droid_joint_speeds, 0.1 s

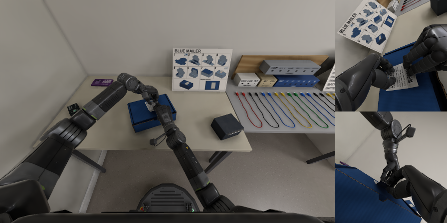R joints 6 -5 -29 94 -52 -6 49, 522 65 907, 79 35 -50, 46 21 86, 0, tips 15 40 124, 23 51 124, 6 52 125, -10 43 56, -22 41 51. L joints 58 26 -54 77 62 -63 -11, 584 90 899, 1 -1 -100, -67 74 -2, 14, tips 13 -33 124, 21 -62 125, 4 -62 125, -13 -62 121, -28 -65 109. Torso joints 323. Base. Head 0 49. Camera 80 1 1410, 64 0 -76, 0 -100 0

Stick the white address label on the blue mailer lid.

[0.00, 0.00, 0.00, 0.00, 0.00, 0.00, 0.00, 1.00, 0.000, 0.000, 0.000, 0.000, 0.000, 0.000, 0.000, 0.000, 0.000, 0.000, 0.000, 0.000, 0.000, 0.000, 0.000, 0.00, -0.01, 0.00, 0.02, -0.02, -0.01, 0.03, 0.84, 0.000, 0.000, 0.000, 0.000, 0.000, 0.000, 0.000, 0.000, 0.000, 0.000, 0.000, 0.000, 0.000, 0.000, 0.000, 0.000, 0.000, 0.000, 0.00, 0.00, 0.00]
